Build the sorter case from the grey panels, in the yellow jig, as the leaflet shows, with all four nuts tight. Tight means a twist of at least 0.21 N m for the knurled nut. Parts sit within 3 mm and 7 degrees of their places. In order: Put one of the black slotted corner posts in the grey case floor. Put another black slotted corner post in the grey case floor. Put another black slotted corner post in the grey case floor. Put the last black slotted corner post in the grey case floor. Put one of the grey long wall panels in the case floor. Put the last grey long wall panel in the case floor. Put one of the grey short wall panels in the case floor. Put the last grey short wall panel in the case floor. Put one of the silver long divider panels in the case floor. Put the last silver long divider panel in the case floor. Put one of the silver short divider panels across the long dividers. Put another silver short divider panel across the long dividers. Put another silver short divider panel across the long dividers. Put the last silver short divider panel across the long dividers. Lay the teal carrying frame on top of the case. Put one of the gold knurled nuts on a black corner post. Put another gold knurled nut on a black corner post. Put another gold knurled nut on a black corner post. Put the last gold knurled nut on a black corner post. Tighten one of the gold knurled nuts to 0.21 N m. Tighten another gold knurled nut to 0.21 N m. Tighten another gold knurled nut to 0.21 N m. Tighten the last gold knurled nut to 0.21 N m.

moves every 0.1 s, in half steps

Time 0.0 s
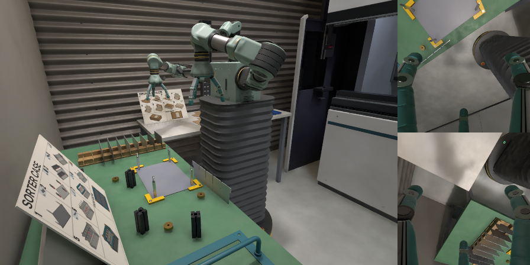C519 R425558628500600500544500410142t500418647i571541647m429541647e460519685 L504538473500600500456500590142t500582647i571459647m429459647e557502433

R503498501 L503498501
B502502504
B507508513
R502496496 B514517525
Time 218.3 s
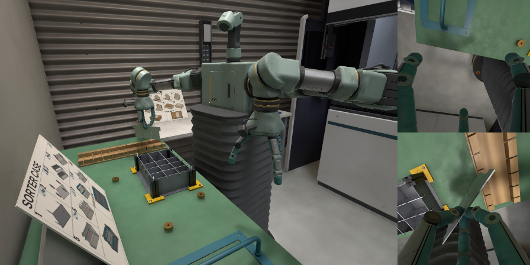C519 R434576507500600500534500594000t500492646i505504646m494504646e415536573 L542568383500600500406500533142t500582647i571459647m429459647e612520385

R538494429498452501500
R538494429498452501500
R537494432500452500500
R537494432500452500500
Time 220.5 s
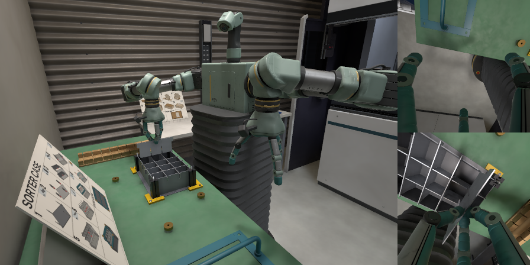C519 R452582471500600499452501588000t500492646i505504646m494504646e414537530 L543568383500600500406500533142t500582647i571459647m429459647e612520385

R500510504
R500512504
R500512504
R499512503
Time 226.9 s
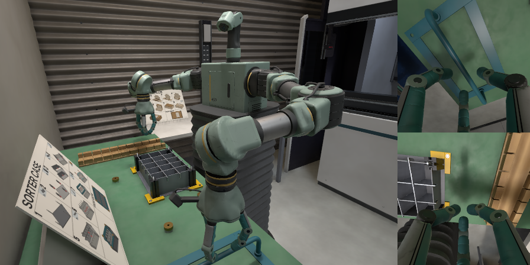C519 R434580500499600498496502600014t500485647i513507647m487507646e413536564 L510594341500600500451500587048t500534647i527484647m473485647e572527376

R435464615502548499500
R436464616502548499500
R438462615502548499500
R441462609502546499500
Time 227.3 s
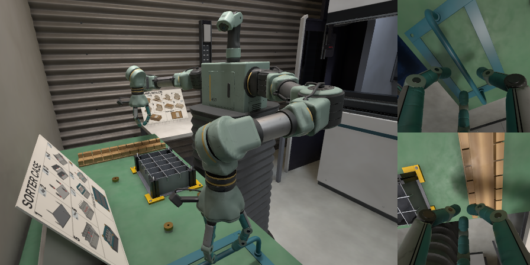C519 R423574519499600499523501597014t500485647i513507647m487507646e418531586 L510594342500600500451500587049t500533647i528484647m472484647e572527376

R446466599502542499500
R453472586502536499500
R460478567501528502500
R471484549501520502500
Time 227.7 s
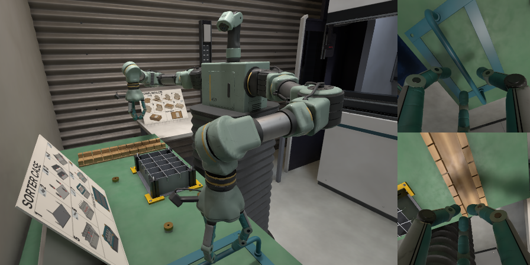C519 R415570532500600500542500591014t500485647i513507647m487507646e425527600 L510594342500600500451500587049t500533647i528484647m472484647e572527376

R483490531501512502500
hold
hold
hold
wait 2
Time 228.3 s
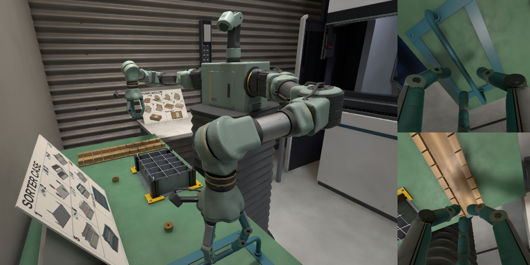C519 R413569535499600500545500589014t500485647i513507647m487507646e427526603 L510594342500600500451500587049t500533647i528484647m472484647e572527376

hold
R504498500 L504496500
hold
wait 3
L500510500
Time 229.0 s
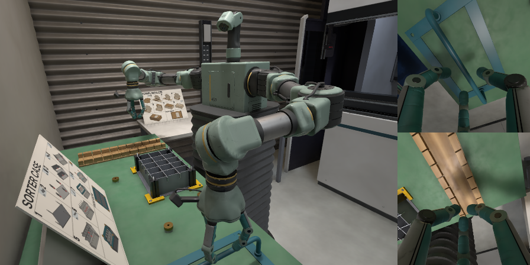C519 R414569535499600500545500589014t500485647i513507647m487507646e427526603 L511594341500600500451500587049t500533647i528484647m472484647e572527376

L498522497
L500532496
L500536496
L501534497
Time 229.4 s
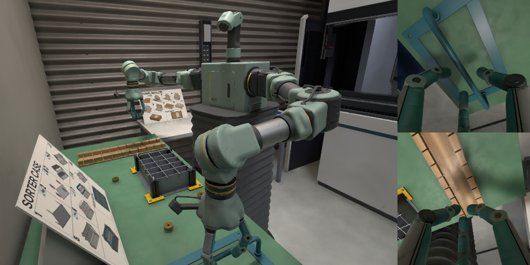C519 R414569535499600500545500589014t500485647i513507647m487507646e427526603 L510599340500600500451500587049t500533647i528484647m472484647e570530377

L500526500
L501516502
hold
hold
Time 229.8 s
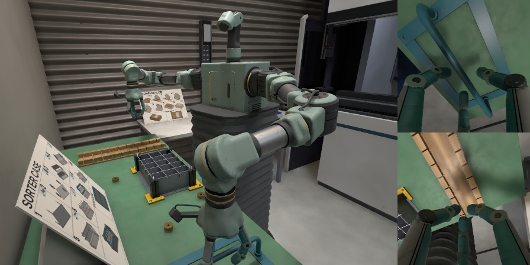C519 R414569535499600500545500589014t500485647i513507647m487507646e427526603 L510603340500600500451500587049t500533647i528484647m472484647e570532377

hold
Lt500496500i496503500m504502500
Lt500495500i495503500m505503500
Lt500495500
Lt500495500i495503500m505503500
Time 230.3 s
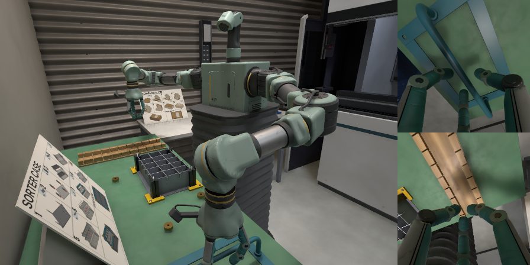C519 R414569535499600500545500589014t500485647i513507647m487507646e427526603 L510603340500600500451500587040t500529647i524486647m476486647e570532377

Lt500495500i495503500m505503500
Lt500495500i495503500m505503500
Lt500495500i495503500m505503500
Lt500495500i495503500m505503500
